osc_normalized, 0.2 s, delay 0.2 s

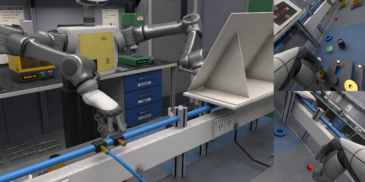R 793 -355 141, 0 0 -100, 95 32 0, 32, tips 15 26 134, 26 75 136, 7 75 136, -11 43 71. L 715 149 89, -1 1 -100, -76 65 1, 31, tips 15 -27 135, 25 -75 135, 7 -75 135, -11 -44 68. Camera 1451 -762 501, -76 59 -27, 62 79 -2

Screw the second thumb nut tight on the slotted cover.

[-0.003, 0.002, 0.002, 0.000, 0.000, 0.000, 0.37, 0.000, 0.000, 0.000, 0.000, 0.000, 0.000, 0.000, 0.000, 0.000, 0.000, 0.000, 0.000, -0.003, -0.001, 0.000, -0.001, 0.002, 0.649, 0.44, 0.000, 0.000, 0.000, 0.000, 0.000, 0.000, 0.000, 0.000, 0.000, 0.000, 0.001, 0.007]
